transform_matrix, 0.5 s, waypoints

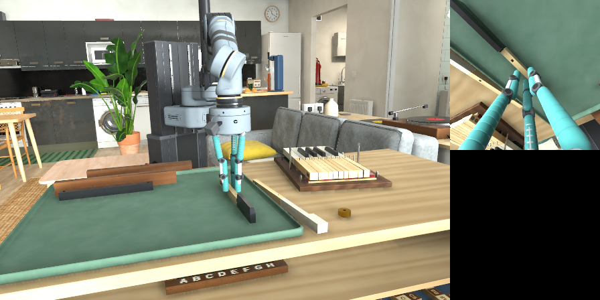R 576 -325 36, 0 0 -100, -50 -87 0, 20. Base. Camera 1149 -894 303, -71 68 -21, 70 72 -4
matrix: 0.866 -0.500 0.003 0.576 -0.500 -0.866 0.001 -0.325 0.002 -0.002 -1.000 0.036; gripper: 0.020
base: 0.000 0.000 0.000

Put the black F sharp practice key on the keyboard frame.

matrix: 0.866 -0.499 0.003 0.576 -0.499 -0.866 0.001 -0.325 0.002 -0.002 -1.000 0.050; gripper: 0.011
